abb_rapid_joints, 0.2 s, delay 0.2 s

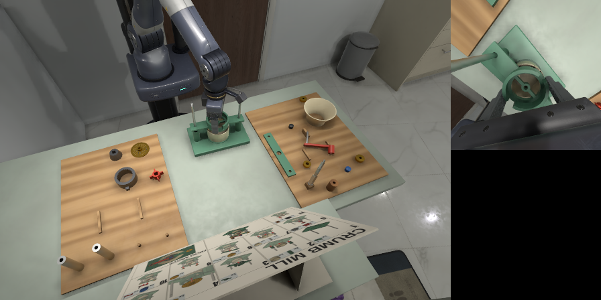R joints -17 35 88 0 57 -44, 491 131 936, 0 0 -100, 87 -49 0, 79. Torso joints 495. Base. Camera 1039 -62 1582, -53 22 -82, 38 93 0
MoveAbsJ [-16.9,34.6,88.2,0.0,56.9,-43.9], vmax, fine, tool0;
g_MoveTo 79.3;
Set_torso [494.7];
Set_base [0.0,0.0,0.0];

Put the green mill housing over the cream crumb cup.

MoveAbsJ [-16.9,35.0,88.3,0.0,56.5,-43.6], vmax, fine, tool0;
g_MoveTo 72.7;
Set_base [0.1,-0.1,0.0];
